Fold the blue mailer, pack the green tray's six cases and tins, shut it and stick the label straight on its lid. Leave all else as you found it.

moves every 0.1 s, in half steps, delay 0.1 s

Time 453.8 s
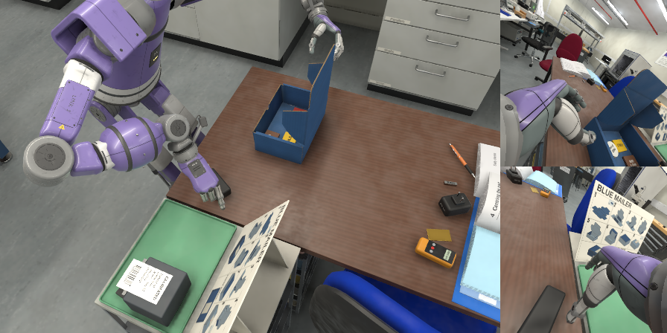C553 R462738402508599508549503413064t515493625i515600625m506544574r490540566e386666380 L551720527463541417409499540052t515486624i521419626m504420625r488419622e509642590

R430512462499536494500
R432512464499536494500
R432512464499538494500
R430510462499538494500
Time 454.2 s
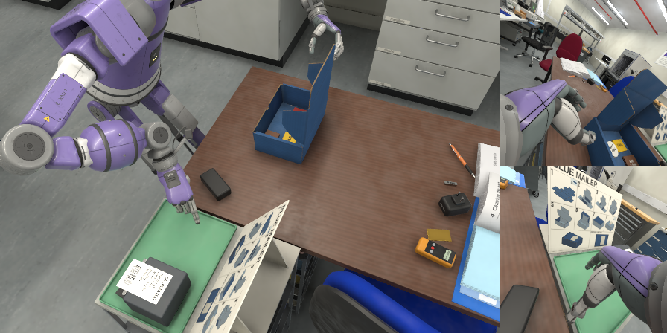C553 R449740395514599505528501404064t515493625i515600625m506544574r490540566e379660381 L551720527463541417409499540052t515486624i521419626m504420625r488419622e509642590

R434510460499536494500
R437508456499536492500
R435506450499536492500
R430502443499536492500
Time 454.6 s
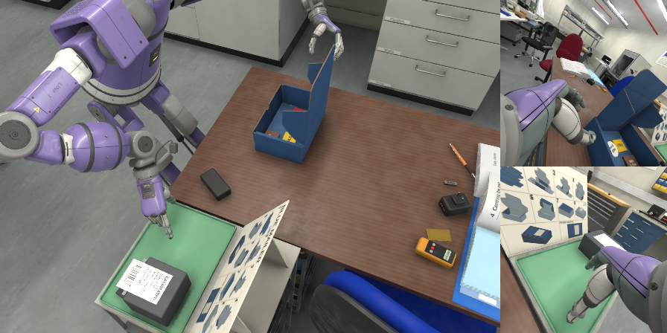C553 R436742386520598500502500400064t515493625i515600625m506544574r490540566e374651383 L551720527463542417409499540052t515486624i521419626m504420625r488419622e509642590

R429504439499536492500e474456515
R427506437499538492500
R433510438497536492500
R437512438497536494500
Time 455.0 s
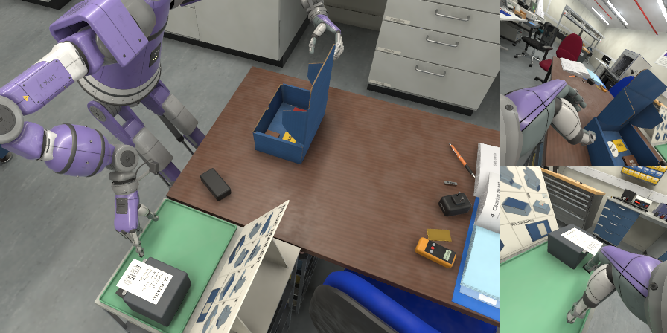C553 R421743373526596493475500403064t515493625i515600625m506544574r490540566e369642386 L551720527463542417409499540052t515486624i521419626m504420625r488419622e509642590

R447510435499534494500
R456510430499534494500
R471516418498530496500
R490520414498522500500
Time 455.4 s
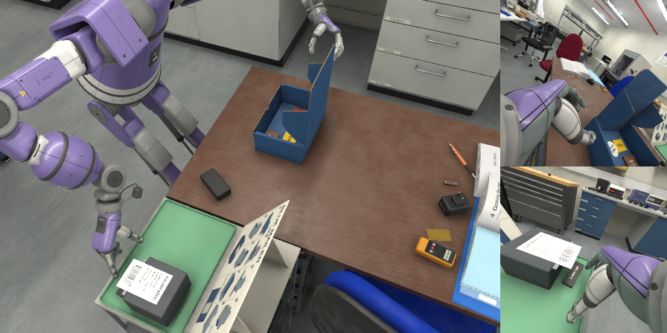C553 R410746359528595485452500412064t515493625i515600625m506544574r490540566e368639387 L551720527463542417409499540052t515486624i521419626m504420625r488419622e509642590

R499514441500514500500
R501504478
R500500498
hold
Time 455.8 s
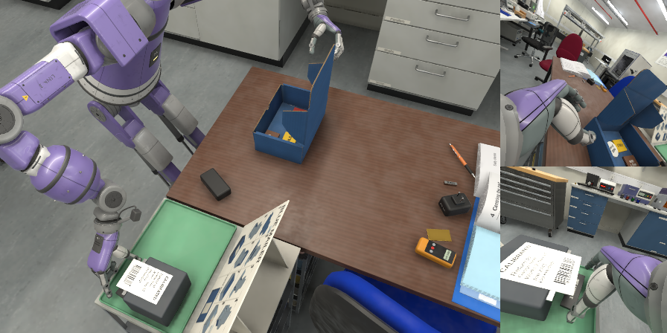C553 R410748349527595483445501416064t515493625i515600625m506544574r490540566e369642386 L551720527463542417409499540052t515486624i521419626m504420625r488419622e509642590

hold
R506506499498500502500
R510514497496500504500
R513516493
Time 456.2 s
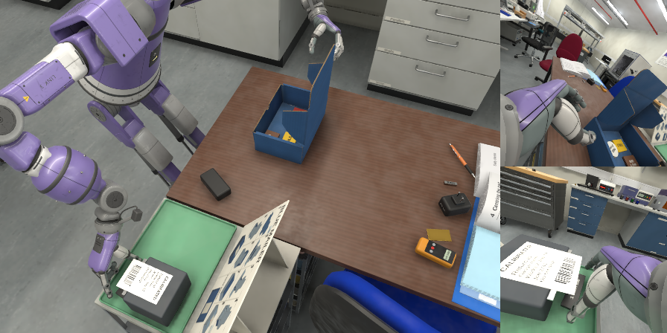C553 R411749349525595482445499416064t515493625i515600625m506544574r490540566e370644385 L551720527463542417409499540052t515486624i521419626m504420625r488419622e509642590

R511516493
R509516495
R504514500
R500512502
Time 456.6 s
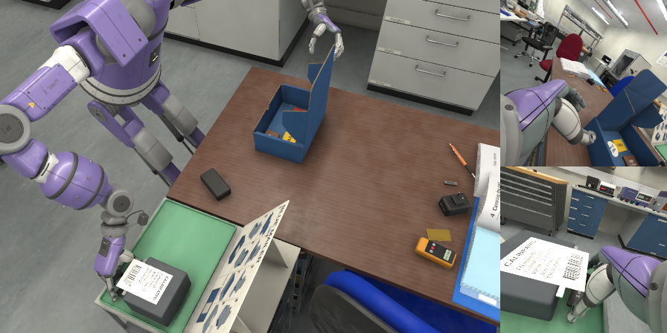C553 R412753348525595481445498416064t515493625i515600625m506544574r490540566e372648384 L551720527463542417409499540052t515486624i521419626m504420625r488419622e509642590

R500510502
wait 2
Rt500501500i500497500
Rt500504500i500495500
Ri500495500
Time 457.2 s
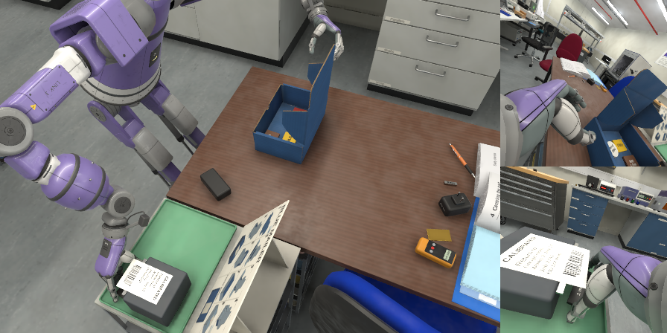C553 R412754348525595481445498416063t515493625i515598626m506544574r490540566e372648384 L551720527463542417409499540052t515486624i521419626m504420625r488419622e509642590

Rt500505500i500496500
Rt500506500i500495500
hold
Rt499507500i500496497
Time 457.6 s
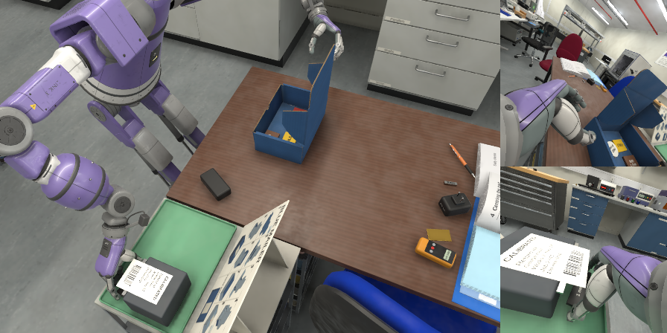C553 R413754348525595482445498416057t516496624i515592625m506544574r490540566e372648384 L551720527463542417409499540052t515486624i521419626m504420625r488419622e509642590

Rt499507500i500495494
Rt499506500i500496496
Rt499507501i500495503m500500499r500500499
Rt499509501i500492505m500500497r500500497
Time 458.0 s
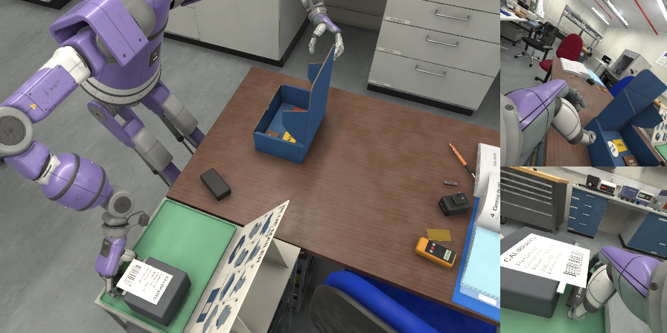C553 R413754348525595482445498416054t516498624i515590621m506544574r490540566e372648384 L551720527463542417409499540052t515486624i521419626m504420625r488419622e509642590

Ri501492504
Rt499511501i501491498m500500497r500500497
Rm500500497r500500497
R500506500m500500497
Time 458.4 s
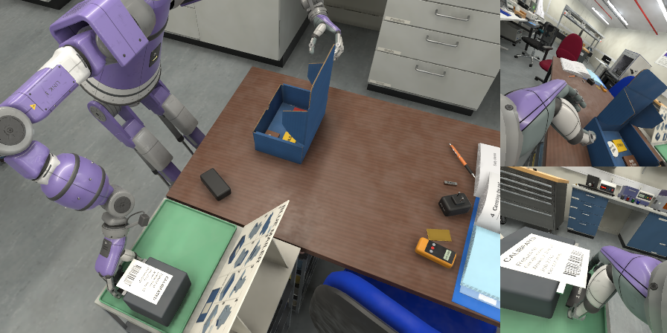C553 R413753348525595482445498416053t516498624i515589625m506544571r490540563e372648384 L551720527463542417409499540052t515486624i521419626m504420625r488419622e509642590

R500508500m500500497r500500497
R498510500
R498512500m500500497r500501498
hold
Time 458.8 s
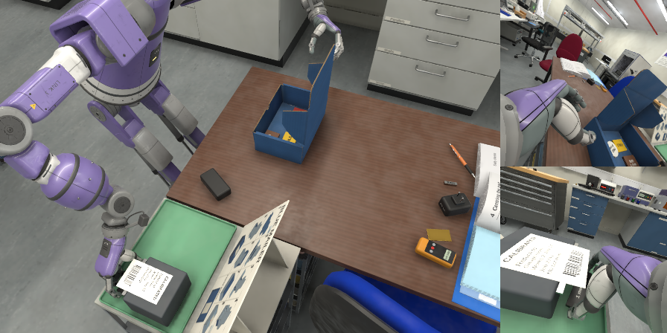C553 R412754348526595482445499416054t516498624i515588623m506544567r490540560e372648384 L551720527463541417409499540052t515486624i521419626m504420625r488419622e509642590

hold
R500504500m500501499r500501499
R500496502
R498490504
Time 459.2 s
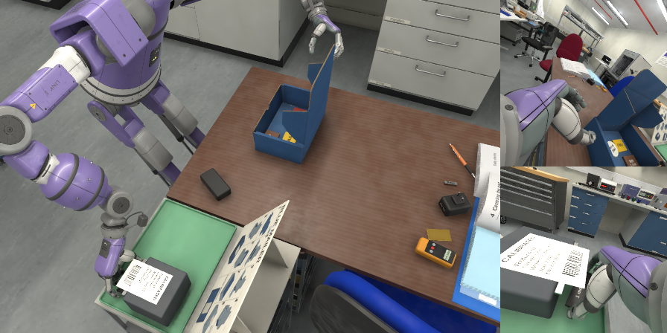C553 R412754348526595482445499416054t517498624i515589623m506544565r490542558e372648384 L551720527463542417409499540052t515486624i521419626m504420625r488419622e509642590

R493486505
R489484511
R486486512
R491492509
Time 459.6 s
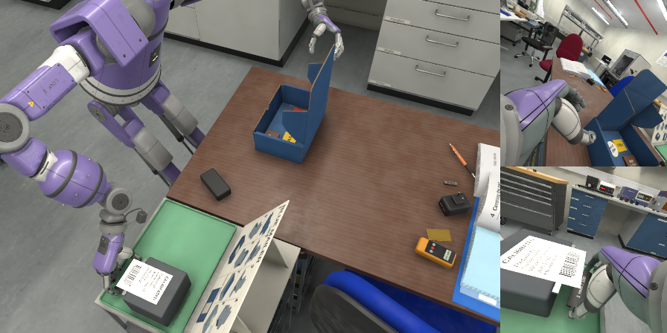C553 R411751349525595481445498416053t515499624i515589623m506545565r490542558e371646384 L551720527463542417409499540052t515486624i521419626m504420625r488419622e509642590

R496498504
hold
hold
R495494522
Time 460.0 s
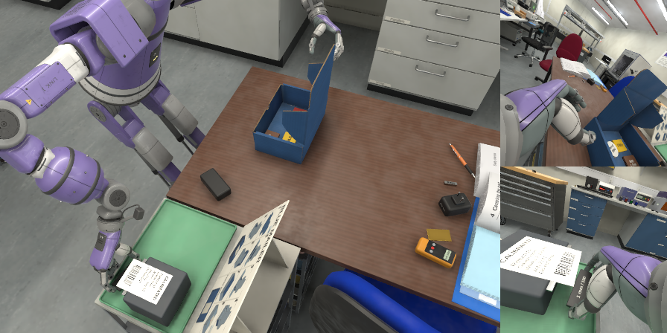C553 R410750351525595481445498416053t515499624i515589623m506545565r490542558e370645385 L551720527463542417409499540052t515486624i521419626m504420625r488419622e509642590

R493490545t501510501
R504488555500496500500e491496505
R520490551500490500500
R529492548500484500500
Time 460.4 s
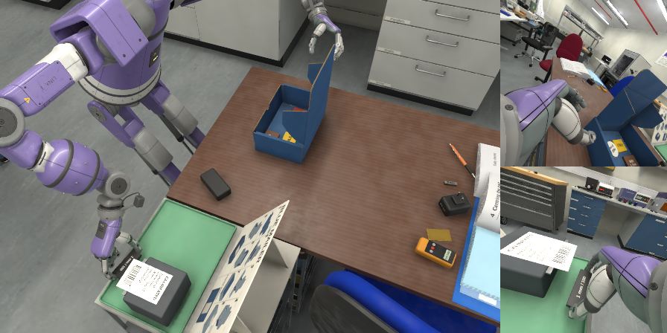C553 R410748359525595481447498415053t515499624i515589623m506545565r490542558e369643385 L551720527463542417409499540052t515486624i521419626m504420625r488419622e509642590

R531496548500484500500
R532494550500484500500
R535492548500482500500
R537494545500480500500
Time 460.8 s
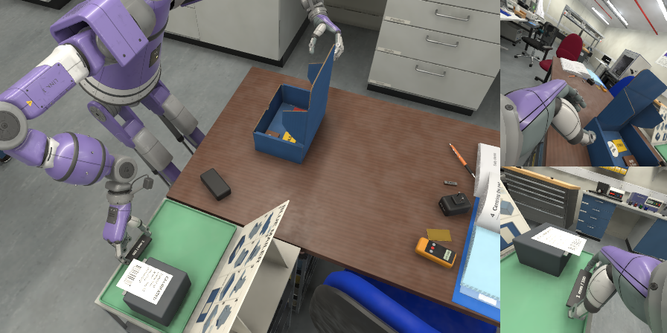C553 R417746370527595485458497409053t515499624i515589623m506545565r490542558e370646385 L551720527463542417409499540052t515486624i521419626m504420625r488419622e509642590

R541498545502478500500
R543498541502474500500
R548496538500470500500
R550496534500468500500
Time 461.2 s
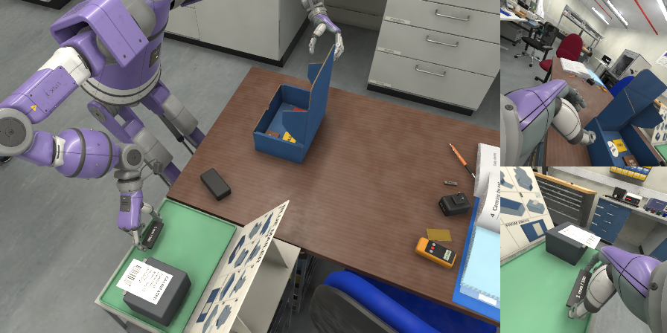C553 R427746379529595490476498403053t515499624i515589623m506545565r490542558e372650384 L551720527463542417409499540052t515486624i521419626m504420625r488419622e509642590

R551496528500470502500
R553498526502470502500
R550498522502472500500
R531498514500482498500
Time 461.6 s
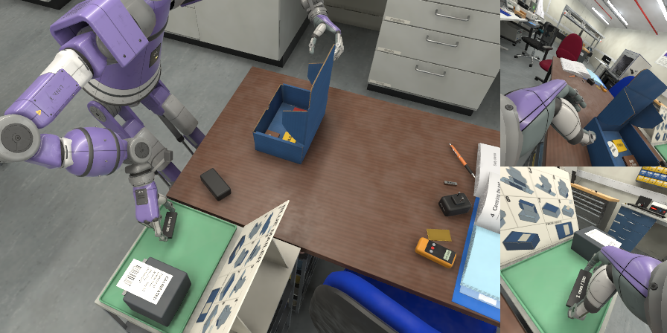C553 R436745384529596496495498400053t515499624i515589623m506545565r490542558e374653383 L551720527463542417409499540052t515486624i521419626m504420625r488419622e509642590

R513498506500492498500
hold
R498500498
R502498500500498500500
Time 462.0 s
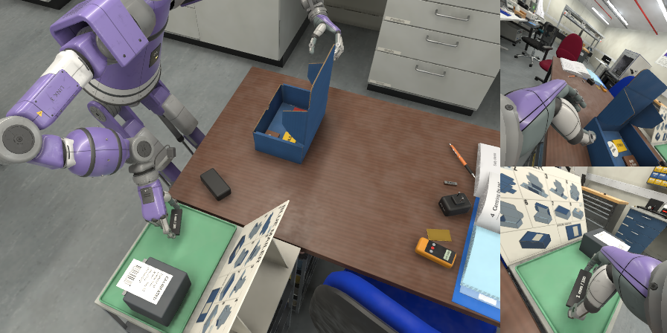C553 R439745386530595498501498400053t515499624i515589623m506545565r490542558e374654383 L551720527463542417409499540052t515486624i521419626m504420625r488419622e509642590

R524492515502486502500
R551486530504472502500
R564482540504466502500
R568482540504464504500
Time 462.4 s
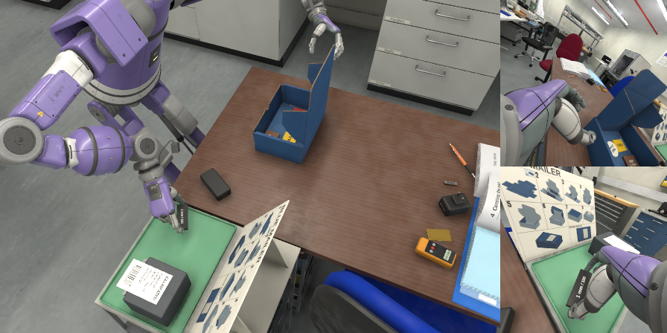C553 R445743390529596504513500401053t515499624i515589623m506545565r490542558e375654382 L551720527463542417409499540052t515486624i521419626m504420625r488419622e509642590

R566480538504464504500
R564482538504462502500
R560482539504464502500
R557482543506464503500
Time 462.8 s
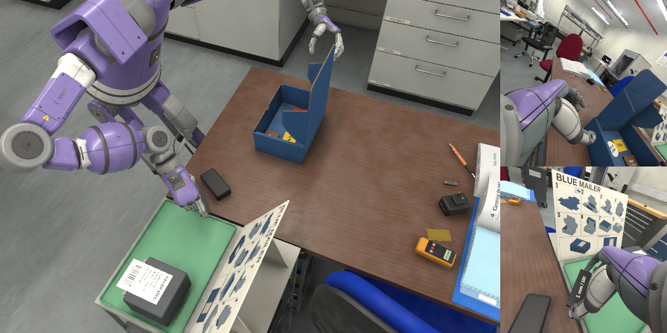C553 R460739399523596514542503409053t515499624i515589623m506545565r490542558e380660381 L551720527463542417409499540052t515486624i521419626m504420625r488419622e509642590

R555482549506464503500
R552484552504464502500
R548488556504464502500e537524492
R542490557504466502500
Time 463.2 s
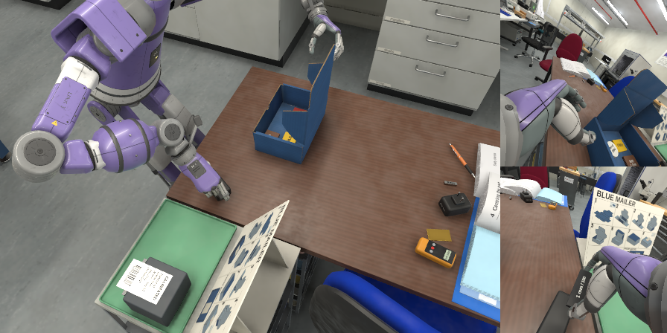C553 R470736409517596521561506421053t515499624i515589623m506545565r490542558e384664380 L551720527463542417409499540052t515486624i521419626m504420625r488419622e509642590

R538488557502470502500
R537486563500474500500
R537482565498478500500
R536482567498480500500
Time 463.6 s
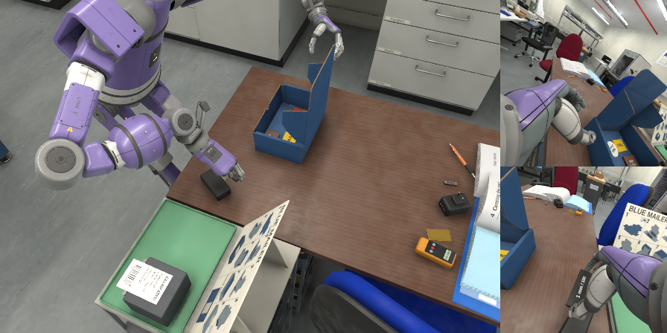C553 R478734421511596524576508435053t515499624i515589623m506545565r490542558e394670379 L551720527463542417409499540052t515486624i521419626m504420625r488419622e509642590

R538480569498478500500
R538480567498478500500e573528509
R536484567498478500500
R536490567498480500500
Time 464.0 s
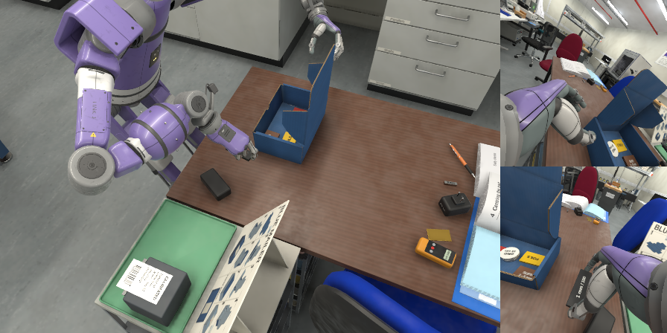C553 R486729437507597524586506449053t515499624i515589623m506545565r490542558e411679381 L551720527463542417408499540052t515486624i521419626m504420625r488419622e509642590

R536494569500480502500
R536496571500482502500
R536500573498488500500e580530536
R536502575
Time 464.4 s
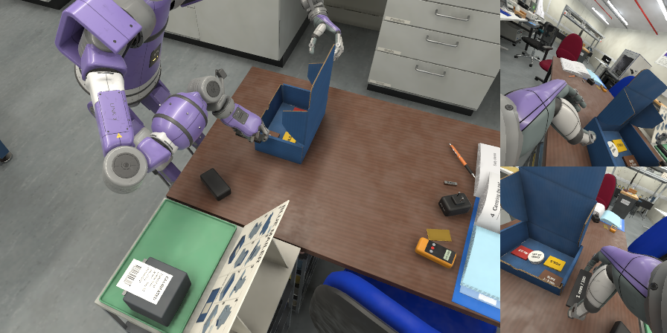C553 R494729452503597524591507460053t515499624i515589623m506545565r490542558e428686387 L551720527463542417408499540052t515486624i521419626m504420625r488419622e509642590

R534500572500500498500
R532500572500500498500
R534500566e568522552
R537500563500500496500
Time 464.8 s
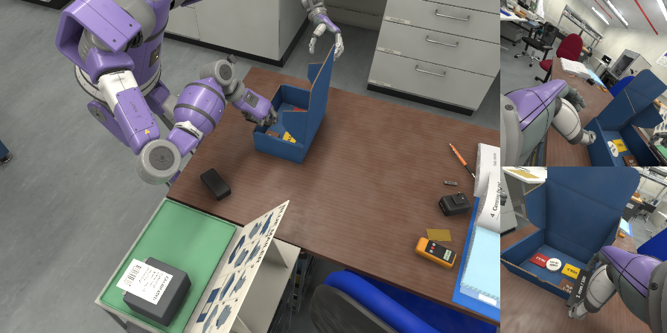C553 R501729467504597523592506460053t515499624i515589623m506545565r490542558e443692398 L551720527463542417409499540052t515486624i521419626m504420625r488419622e509642590

R541498563
R541498561502502496500e552510554
R547498560503502494500
R552500554503500494500
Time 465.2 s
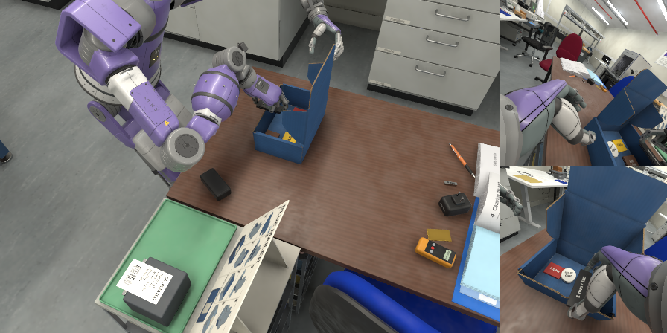C553 R509728478506597524591504460053t515499624i515589623m506545565r490542558e451694406 L551720527463542417408499540052t515486624i521419626m504420625r488419622e509642590

R556502551503500494500
R561504547505502493500e537500547
R564512536505502493500
R562526519503502492500
